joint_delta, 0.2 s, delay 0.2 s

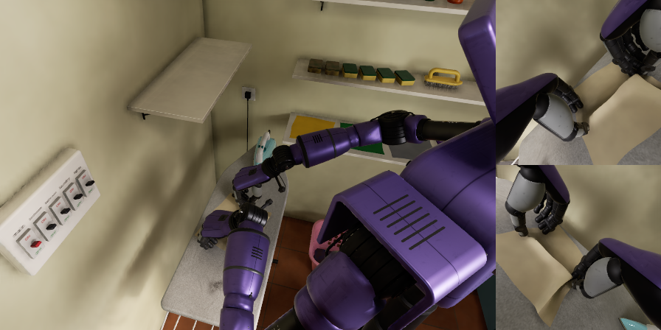R joints 65 -2 -97 63 -125 39 -156, 742 235 906, 0 0 -100, 59 81 0, 0, tips 24 73 215, 37 93 220, 7 86 217, -22 88 213, -48 92 191. L joints 4 37 -28 118 1 -85 67, 612 422 906, -1 -1 -100, -86 -50 1, 48, tips 26 -45 217, 36 -119 219, 7 -119 219, -22 -120 212, -49 -123 191. Torso joints 730. Camera -97 732 2089, 63 -37 -69, -50 -87 2

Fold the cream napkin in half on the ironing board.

R500500500500499500501501t505517494i498485494m500500500r500500500l500500500 L500500500500500500500501t500500500i501500500m500500500r500500500l500500500
